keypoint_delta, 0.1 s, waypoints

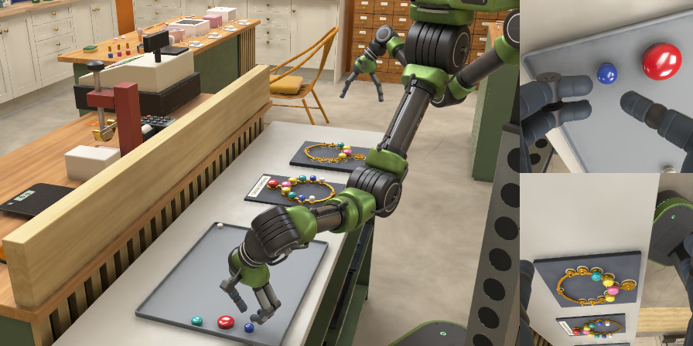R 390 616 2104, -8 97 -25, 95 0 -32, 126, tips 0 -75 146, 12 74 147, -12 74 147. L -20 748 953, 2 100 -1, -77 2 63, 22, tips 0 20 130, 12 -19 130, -12 -19 131. Base. Camera 1608, 0 41 91, 100 0 0

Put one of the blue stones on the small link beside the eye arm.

R500500501500500499500501499 L498503492496499502502499495t500500500i500500500m500500500 B500500500
